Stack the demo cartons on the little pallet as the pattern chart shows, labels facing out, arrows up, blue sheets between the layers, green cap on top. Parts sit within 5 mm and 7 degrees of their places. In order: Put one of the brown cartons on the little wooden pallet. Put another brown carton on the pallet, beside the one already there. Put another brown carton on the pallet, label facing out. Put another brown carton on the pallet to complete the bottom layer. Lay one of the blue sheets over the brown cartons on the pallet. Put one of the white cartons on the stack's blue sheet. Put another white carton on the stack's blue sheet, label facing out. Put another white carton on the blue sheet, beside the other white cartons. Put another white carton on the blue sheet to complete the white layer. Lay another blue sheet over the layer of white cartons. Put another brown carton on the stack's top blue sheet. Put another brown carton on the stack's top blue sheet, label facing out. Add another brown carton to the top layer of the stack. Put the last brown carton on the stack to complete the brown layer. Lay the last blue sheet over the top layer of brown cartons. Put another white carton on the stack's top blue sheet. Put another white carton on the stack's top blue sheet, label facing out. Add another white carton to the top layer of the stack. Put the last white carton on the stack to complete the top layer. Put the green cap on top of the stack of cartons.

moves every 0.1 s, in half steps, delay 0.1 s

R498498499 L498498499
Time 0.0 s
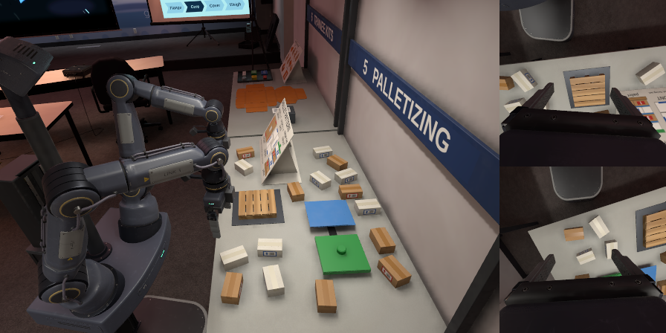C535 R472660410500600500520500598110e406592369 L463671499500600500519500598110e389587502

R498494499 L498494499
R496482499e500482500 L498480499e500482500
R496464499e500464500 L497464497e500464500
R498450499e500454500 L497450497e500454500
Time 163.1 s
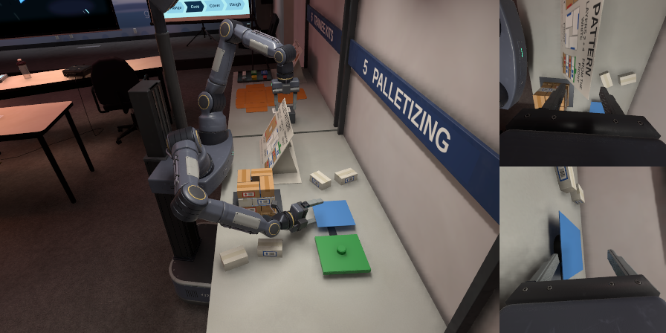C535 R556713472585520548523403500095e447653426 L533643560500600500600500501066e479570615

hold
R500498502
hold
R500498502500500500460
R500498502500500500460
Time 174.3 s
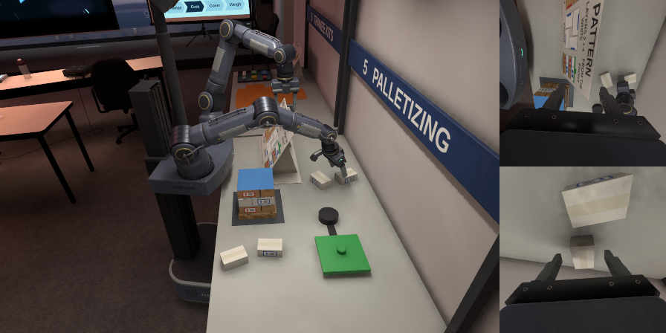C535 R592714537535593514462500593082e509620505 L533643560500600500600500501066e479570615

hold
R496500498
R496500496
hold
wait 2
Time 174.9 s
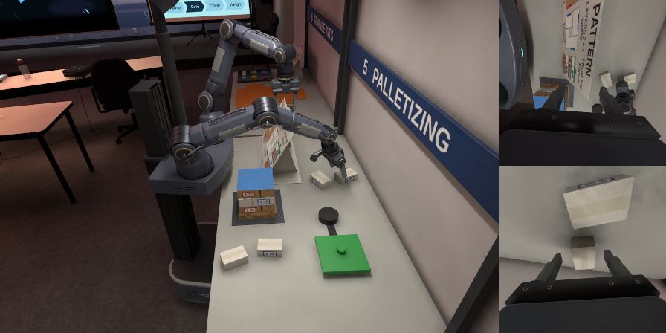C535 R592715537534593514462500593082e508620505 L533643560500600500600500501066e479570615

R506516502
R512536506
R514548508
R516544506502500498500
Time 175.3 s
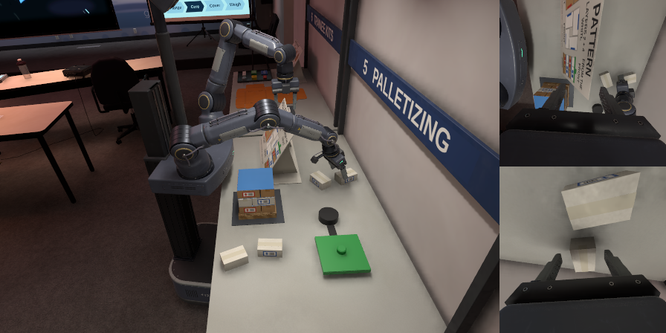C535 R593719537534593514462500593082e510624506 L533643560500600500600500501066e479570615

R512536504
R506522504500500498462
R502510504
R500504502500500500500
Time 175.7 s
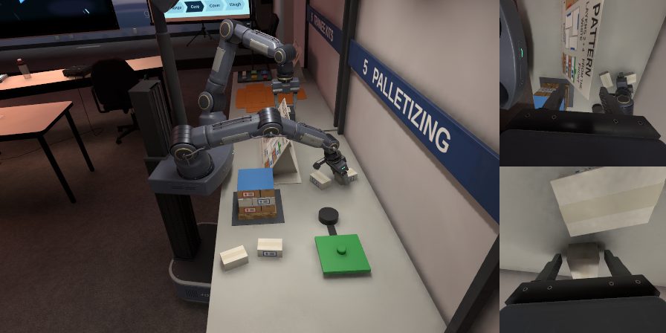C535 R596726539535593514462500593082e512632508 L533643560500600500600500501066e479570615

hold
hold
hold
hold
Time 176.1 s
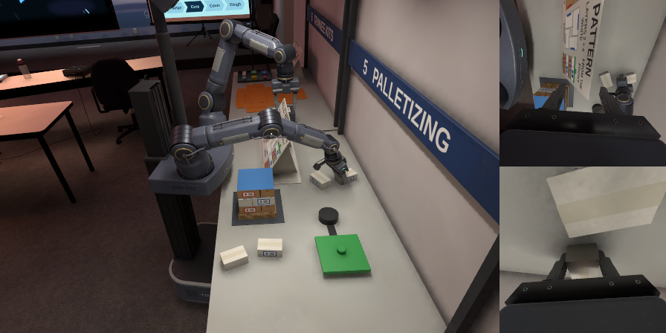C535 R597727539535593514462500593054e512633508 L533643560500600500600500501066e479570615

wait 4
R498496500
hold
hold
R498496500
hold
R498494500
R498480500
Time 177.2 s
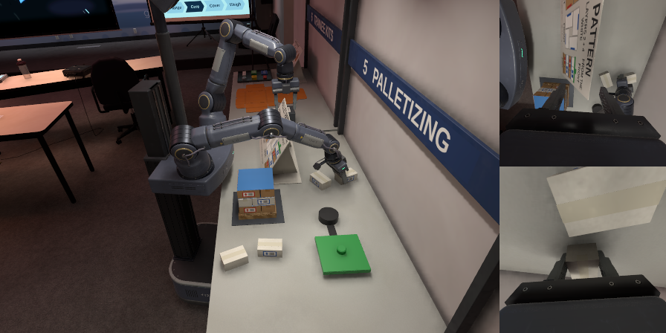C535 R597727539535593514462500593054e512633508 L533643560500600500600500501066e479570615

R496460500
R484432494500496500500e488450478
R466414488498488502500
R440420476496478504500
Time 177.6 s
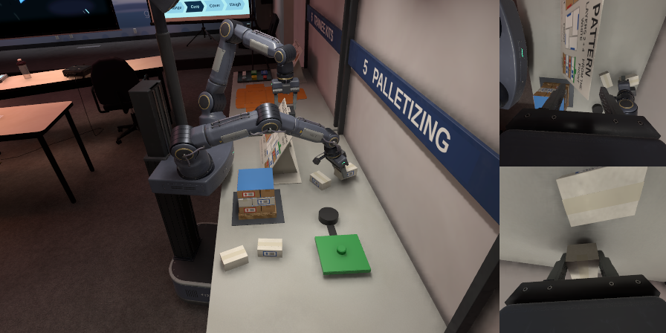C535 R595717538535593515460500592054e511626507 L533643560500600500600500501066e478570615

R416438468496470504500
R402454460498464504500
R398458460498460504500
R396464460498460506500
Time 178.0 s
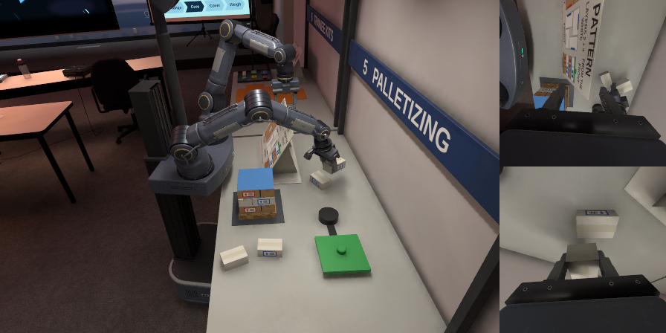C535 R578705531529594520441501581054e502609494 L533643560500600500600500501066e478570615

R396464460498462504500
R396464460498462504500
R398464462500460504500
R398466462500460502500
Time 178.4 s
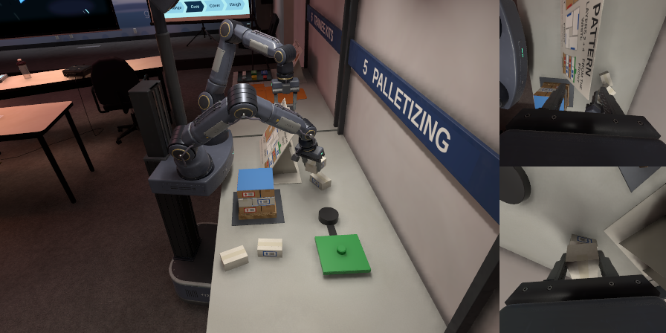C535 R556697523520595525421501561054e490597479 L533643560500600500600500501066e479570615

R398466460502462502500
R396464460502460502500
R394462460504460502500
R396462460504460500500
